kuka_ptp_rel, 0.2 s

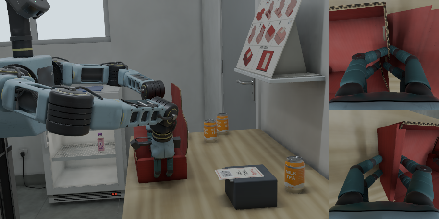R joints 80 50 -93 102 99 -64 -48, 465 -122 36, -3 40 -91, -7 91 41, 30, tips 19 -11 131, 19 35 131, -19 35 131, -19 -12 131. L joints 84 35 -94 101 -97 83 156, 456 101 36, 0 0 -100, 1 100 0, 0, tips 18 16 133, 19 1 123, -19 -10 127, -19 4 123. Torso joints 655. Base. Camera 429 -1242 433, 5 98 -18, 100 -6 -5

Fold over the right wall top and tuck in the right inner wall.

R: PTP_REL {A1 0.00, A2 -0.06, A3 0.00, A4 -0.04, A5 -0.02, A6 0.00, A7 0.02}
R: GRIP(0.0)
R: SET_thumb({thumb_x 0.0, thumb_y 19.8, thumb_z -14.5})
R: SET_index({index_x 0.0, index_y -33.4, index_z -17.7})
R: SET_middle({middle_x 0.0, middle_y -33.3, middle_z -18.2})
R: SET_ring({ring_x 0.0, ring_y 28.9, ring_z -24.5})
L: GRIP(0.4)
